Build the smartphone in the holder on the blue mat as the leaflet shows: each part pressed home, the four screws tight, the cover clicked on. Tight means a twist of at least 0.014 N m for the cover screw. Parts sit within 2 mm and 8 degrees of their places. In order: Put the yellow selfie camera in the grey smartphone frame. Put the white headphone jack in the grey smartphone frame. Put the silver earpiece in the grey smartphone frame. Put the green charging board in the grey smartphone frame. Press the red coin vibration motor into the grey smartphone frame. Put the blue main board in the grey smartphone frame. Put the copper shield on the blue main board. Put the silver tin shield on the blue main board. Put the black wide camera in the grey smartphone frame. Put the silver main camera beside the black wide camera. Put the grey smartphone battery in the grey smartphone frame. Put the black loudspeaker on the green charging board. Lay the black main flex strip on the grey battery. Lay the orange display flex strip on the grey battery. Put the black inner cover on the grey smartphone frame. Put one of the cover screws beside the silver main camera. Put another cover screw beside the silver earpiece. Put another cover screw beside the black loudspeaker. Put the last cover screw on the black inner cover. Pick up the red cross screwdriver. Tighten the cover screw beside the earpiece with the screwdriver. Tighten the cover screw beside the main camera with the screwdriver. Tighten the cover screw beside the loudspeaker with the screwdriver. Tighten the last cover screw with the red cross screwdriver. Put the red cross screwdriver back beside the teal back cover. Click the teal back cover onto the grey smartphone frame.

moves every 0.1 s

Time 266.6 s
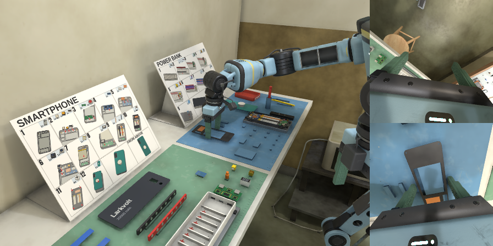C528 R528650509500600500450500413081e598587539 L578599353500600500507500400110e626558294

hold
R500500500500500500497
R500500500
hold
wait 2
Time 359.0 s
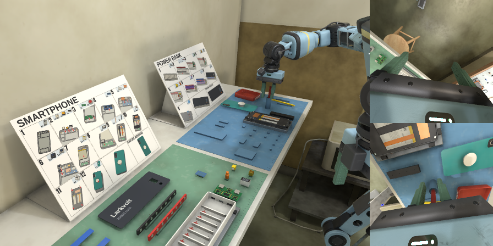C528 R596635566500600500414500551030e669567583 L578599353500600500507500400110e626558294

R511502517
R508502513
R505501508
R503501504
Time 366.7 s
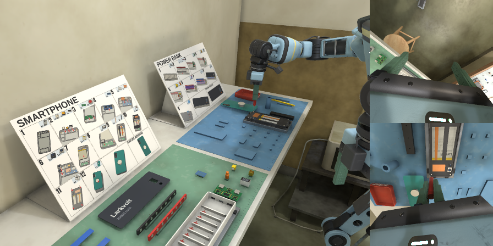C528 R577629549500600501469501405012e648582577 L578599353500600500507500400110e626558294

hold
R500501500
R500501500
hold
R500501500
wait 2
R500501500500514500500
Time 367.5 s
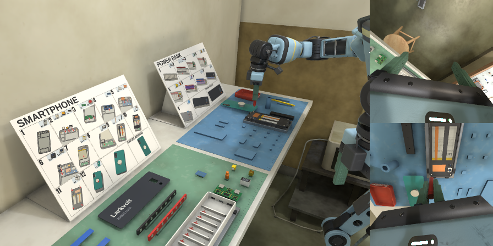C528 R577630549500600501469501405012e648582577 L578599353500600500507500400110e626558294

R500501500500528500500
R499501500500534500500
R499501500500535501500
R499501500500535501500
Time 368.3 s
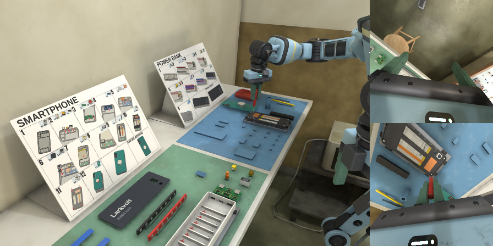C528 R577630549500600501404500473012e648585576 L578599353500600500507500400110e626558294

R500501500500507500500
hold
hold
R500501500500519500500
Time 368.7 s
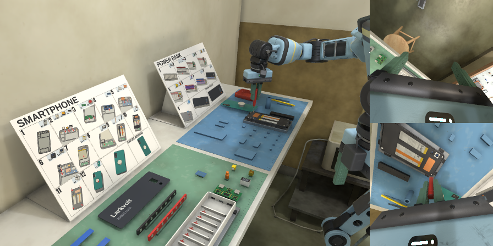C528 R577630548500600501402500479012e648585576 L578599353500600500507500400110e626558294

R500501500500539500500
R500501500499545500500
R500501500500546500500
R500501500500547500500
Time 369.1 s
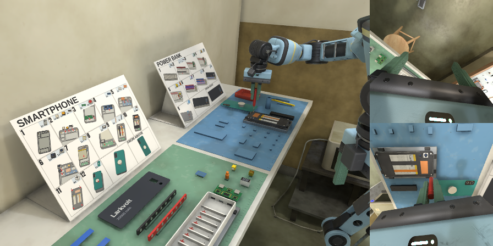C528 R577630549500600501408500540012e648587576 L578599353500600500507500400110e626558294

R499501500500547500500
R499501500500546500500
R500501500500546501500
R500501500500546501500
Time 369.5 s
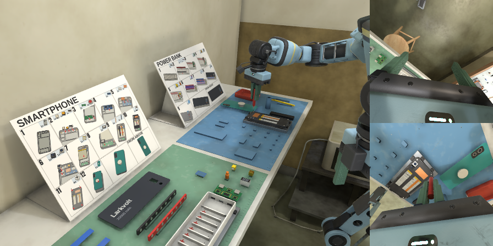C528 R577630549501600500456500590012e648589575 L578599353500600500507500400110e626558294

R500501500500547500500
R500501500500546500500
R500501500500543500500e500499502
R500501500500527500500
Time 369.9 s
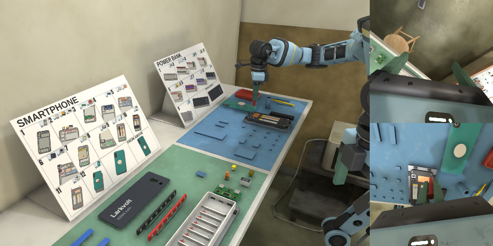C528 R577630549501600500523500597012e647590575 L578599353500600500507500400110e626558294

R500501500500509500500
hold
R500501500500500500500
hold
R500501500500503500500
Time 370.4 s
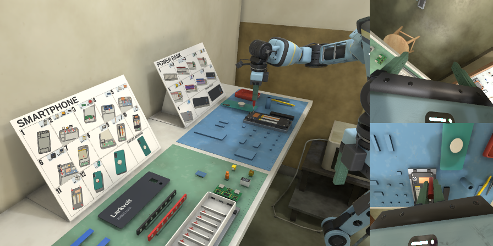C528 R577630548500600500531500595012e647590575 L578599353500600500507500400110e626558294

R500501500500519500500
R500502500500536500500
R500502500500544500500e501496502
R500502500500545500500
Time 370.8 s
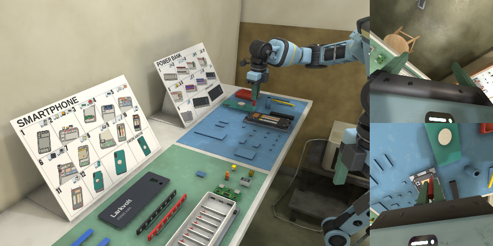C528 R577630548500600500569500572012e647590575 L578599353500600500507500400110e626558294

R500501500500545500500
R500501500500546500500
R500501500500546500500e501497501
R500501500500545500500
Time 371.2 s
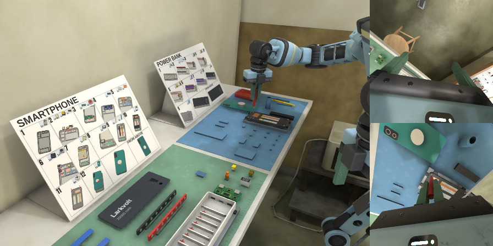C528 R577630548500600500599500513012e647590575 L578599353500600500507500400110e626558294

R500501500500546501500
R500501500500546500500e501503500
R500501500499546500500
R500501500499542500500
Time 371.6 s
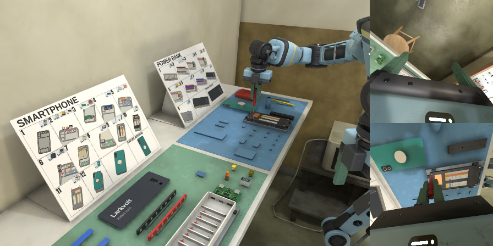C528 R577630549500600500585500447012e648590575 L578599353500600500507500400110e626558294

R500501500500526500500
R500501500500509500500
hold
hold
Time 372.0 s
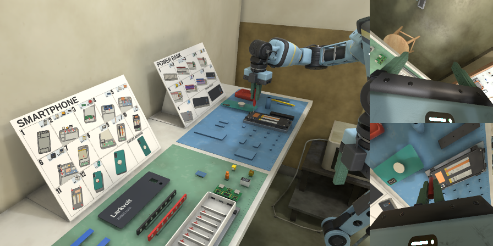C528 R577630549500600500570500428012e648591574 L578599353500600500507500400110e626558294

R500500500
R500499500
hold
R500499500500496500500
R500499500500478500500
R499499500500458500500
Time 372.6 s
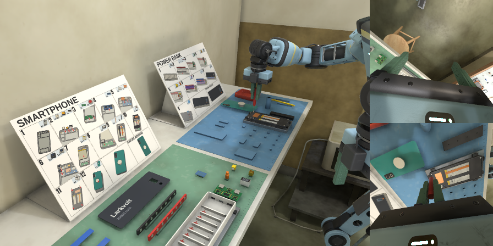C528 R577629548500600500584500446012e648591574 L578599353500600500507500400110e626558294

R499500500500449500500
R500500500500448500500
R500500499500448500500
R499500500500447500500
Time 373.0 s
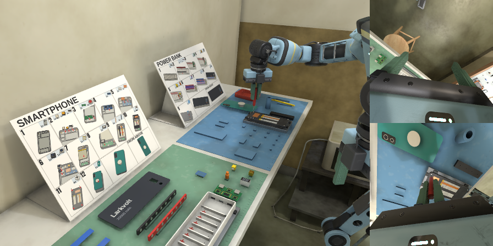C528 R577629548500600500598500522012e647588575 L578599353500600500507500400110e626558294

R500500500500447500500
R500500501500448500500
R500500500500448500500
R500500500500448500500
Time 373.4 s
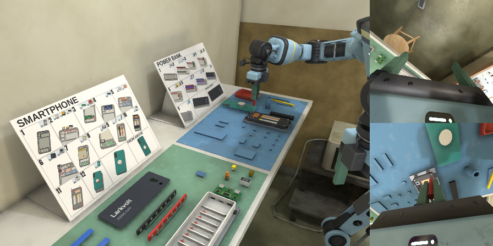C528 R577629548500600500554500584012e647586576 L578599353500600500507500400110e626558294

R500500500500448500500
R500499500500447500500
R500500499500448500500
R500500499500448500500
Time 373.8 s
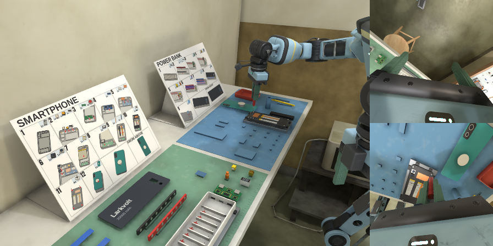C528 R577629548500600501478499598012e648584577 L578599353500600500507500400110e626558294

R500500500500447500500
R500500500500447499500
R500500500500448499500
R500500500500447500500
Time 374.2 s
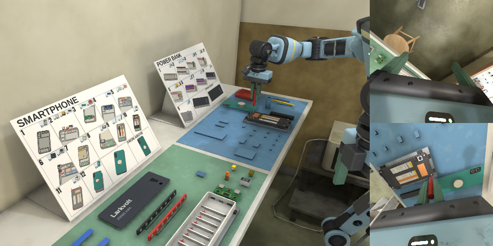C528 R577629548500600501415500553012e647583577 L578599353500600500507500400110e626558294

R500499500499448500500
R500500500500447500500
R501500501500448500500
R501500500500447500500
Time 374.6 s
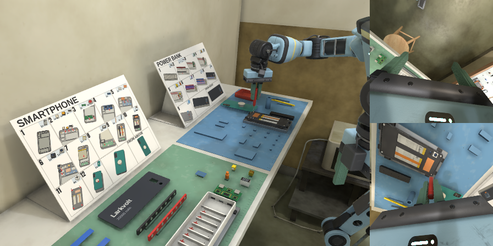C528 R577629549500600501403500476012e648581578 L578599353500600500507500400110e626558294

R500500500500447500500
R500500500500447499500
R500500500500448499500
R500500499500448500500
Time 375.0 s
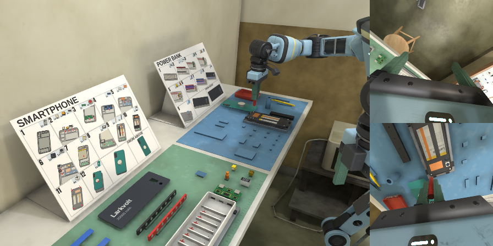C528 R577629548500600500449500414012e648580578 L578599353500600500507500400110e626558294

R500500500500447500500
R500500500500451500500
R500500500500470500500
hold
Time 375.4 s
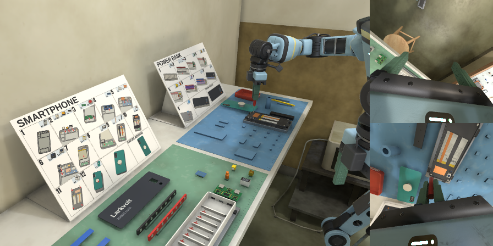C528 R577629548500600500503500400012e648579578 L578599353500600500507500400110e626558294

hold
R500500501500500500500
hold
R500500500
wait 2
R500501500
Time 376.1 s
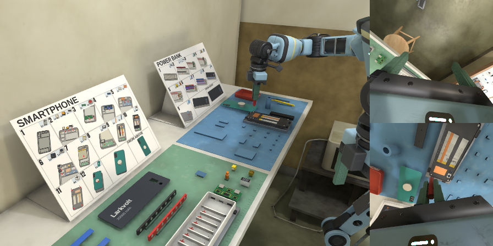C528 R577629548500600500504500400012e648579578 L578599353500600500507500400110e626558294

hold
R500502500500503500500
R500501500500520500500
R500501501500539500500e500498500
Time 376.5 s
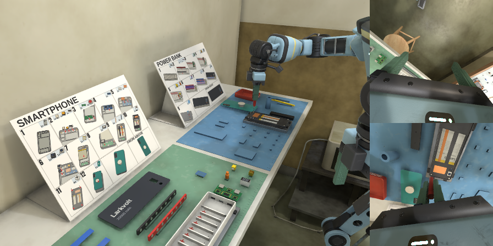C528 R577630548500600500483500401012e648580578 L578599353500600500507500400110e626558294

R500501501500547500500
R500501501500549500500
R500501499500549500500
R500501499500548500500
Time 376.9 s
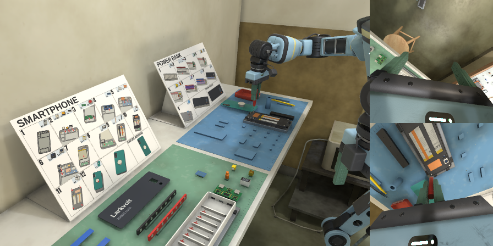C528 R577630549500600501421500438012e648580578 L578599353500600500507500400110e626558294

R500502499500549500500
R500502500500549500500
R500501500500549500500
R499501500500549501500
